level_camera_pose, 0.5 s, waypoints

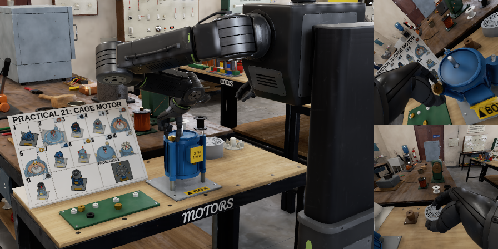R 200 390 1750, -68 71 -19, -27 0 96, 35, tips 13 15 104, 20 63 105, 5 63 105, -8 34 55, -18 33 50. L -49 459 1489, 0 100 -1, 70 -1 -71, 20, tips 12 -17 105, 12 -62 106, 5 -36 62, -9 -34 55, -18 -33 50. Base. Camera 1412, 0 27 96, 100 1 0
R550598688432571481473500596035t500500500i500500500m500500500r500500500l500500500 L488615622500600499570499429020t500500500i500500500m500500500r500500500l500500500 B500500500

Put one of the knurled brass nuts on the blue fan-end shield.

Rm500499500 L488615622500600499570499429000t500490500i501513500
